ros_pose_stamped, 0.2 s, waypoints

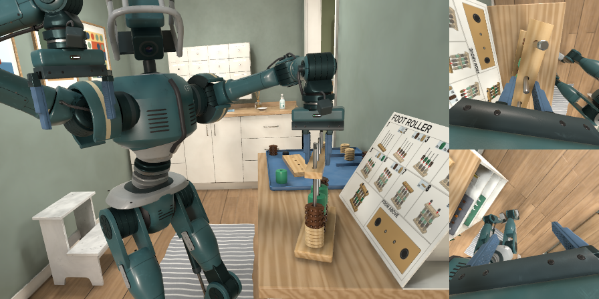R 259 -326 345, 0 0 -100, 0 -100 0, 110. L 539 80 198, 0 0 -100, -94 -35 0, 33. Base. Camera 841 -560 408, -66 71 -25, 74 67 -7
right_pose: {position: {x: 0.2592, y: -0.3258, z: 0.3454}, orientation: {x: -1.000, y: 0.000, z: 0.000, w: 0.000}}
right_gripper: {position: 0.1100}
left_pose: {position: {x: 0.5395, y: 0.0803, z: 0.1976}, orientation: {x: -0.822, y: 0.569, z: 0.000, w: 0.001}}
left_gripper: {position: 0.0330}
base: {forward: 0.0000, left: 0.0000, turn_left: 0.000}

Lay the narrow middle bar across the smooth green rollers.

right_pose: {position: {x: 0.2592, y: -0.3259, z: 0.3455}, orientation: {x: -1.000, y: 0.000, z: 0.000, w: 0.000}}
left_pose: {position: {x: 0.5395, y: 0.0803, z: 0.1915}, orientation: {x: -0.822, y: 0.569, z: 0.000, w: 0.001}}
left_gripper: {position: 0.0000}
